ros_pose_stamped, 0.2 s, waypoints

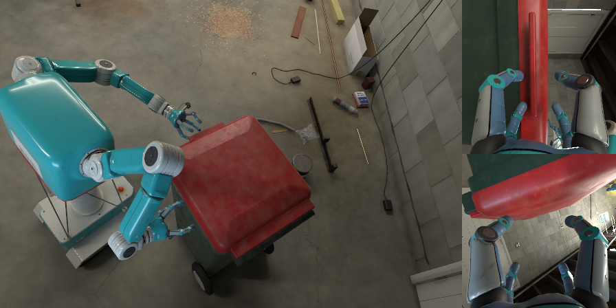R 143 -573 980, 93 -14 -33, 36 40 84, 105, tips 0 -59 124, 59 0 123, 0 59 123, -59 0 123. L 479 -274 855, 20 -98 2, 69 16 71, 67, tips 0 41 123, 40 0 123, 0 -39 123, -41 0 123. Camera -135 -841 2111, 45 26 -86, 71 -68 17
right_pose: {position: {x: 0.1432, y: -0.5731, z: 0.9804}, orientation: {x: 0.478, y: 0.661, z: 0.266, w: 0.514}}
right_gripper: {position: 0.1049}
right_thumb: {thumb_x: 0.0000, thumb_y: -0.0591, thumb_z: 0.1236}
right_index: {index_x: 0.0590, index_y: 0.0000, index_z: 0.1231}
right_middle: {middle_x: 0.0000, middle_y: 0.0592, middle_z: 0.1230}
right_ring: {ring_x: -0.0589, ring_y: 0.0000, ring_z: 0.1231}
left_pose: {position: {x: 0.4791, y: -0.2743, z: 0.8549}, orientation: {x: 0.616, y: 0.330, z: -0.207, w: 0.685}}
left_gripper: {position: 0.0665}
left_thumb: {thumb_x: 0.0000, thumb_y: 0.0410, thumb_z: 0.1232}
left_index: {index_x: 0.0404, index_y: 0.0000, index_z: 0.1232}
left_middle: {middle_x: 0.0000, middle_y: -0.0390, middle_z: 0.1232}
left_ring: {ring_x: -0.0409, ring_y: 0.0000, ring_z: 0.1234}

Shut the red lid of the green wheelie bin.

right_pose: {position: {x: 0.1431, y: -0.5733, z: 0.9809}, orientation: {x: 0.478, y: 0.661, z: 0.266, w: 0.514}}
right_gripper: {position: 0.1043}
right_thumb: {thumb_x: 0.0000, thumb_y: -0.0588, thumb_z: 0.1235}
right_index: {index_x: 0.0586, index_y: 0.0000, index_z: 0.1234}
right_middle: {middle_x: 0.0000, middle_y: 0.0590, middle_z: 0.1226}
right_ring: {ring_x: -0.0590, ring_y: 0.0000, ring_z: 0.1230}
left_pose: {position: {x: 0.4840, y: -0.2388, z: 0.8575}, orientation: {x: 0.616, y: 0.329, z: -0.207, w: 0.685}}
left_gripper: {position: 0.0676}
left_thumb: {thumb_x: 0.0000, thumb_y: 0.0409, thumb_z: 0.1233}
left_index: {index_x: 0.0402, index_y: 0.0000, index_z: 0.1235}
left_middle: {middle_x: 0.0000, middle_y: -0.0398, middle_z: 0.1231}
left_ring: {ring_x: -0.0414, ring_y: 0.0000, ring_z: 0.1229}
